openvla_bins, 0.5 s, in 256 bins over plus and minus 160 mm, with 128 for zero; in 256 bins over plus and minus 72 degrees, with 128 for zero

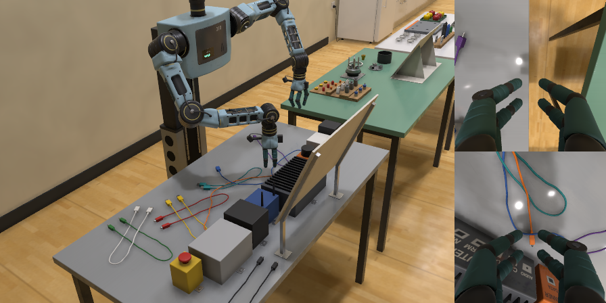R 176 43 1886, 6 87 50, 3 -50 87, 22, tips 19 -19 131, 19 19 131, -19 19 131, -19 -19 131. L 355 -237 2268, 6 87 49, 60 -42 68, 24, tips 19 20 131, 19 -20 131, -19 -21 131, -19 21 131. Base. Camera 1051, -6 -87 -49

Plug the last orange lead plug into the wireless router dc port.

129 127 129 128 128 128 51 128 128 128 128 128 128 128 128 128 128 128 128 130 128 130 128 128 128 56 128 128 128 128 128 128 128 128 128 128 128 128 128 128 128
